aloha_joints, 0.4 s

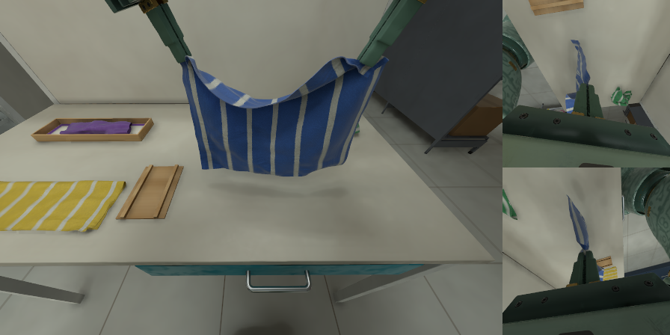R joints 145 39 -92 81 -95 126 -77, 531 -178 1124, 0 30 -95, -99 10 3, 2. L joints 141 27 -93 67 -94 119 -103, 590 124 1115, 4 -33 -94, 94 -31 15, 2. Torso joints 158. Base. Head 0 46. Camera 235 0 1189, 70 0 -72, 0 -100 0
[2.469, 0.466, -1.630, 1.173, -1.649, 2.081, -1.794, 0.02, 2.535, 0.675, -1.611, 1.419, -1.666, 2.197, -1.340, 0.02, 0.158, 0.000, 0.000, 0.000, -0.001, 0.800]

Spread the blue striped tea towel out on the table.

[2.559, 0.543, -1.629, 1.201, -1.624, 2.209, -1.605, 0.00, 2.574, 0.614, -1.614, 1.274, -1.646, 2.255, -1.489, 0.00, 0.158, 0.000, 0.000, 0.000, -0.001, 0.799]
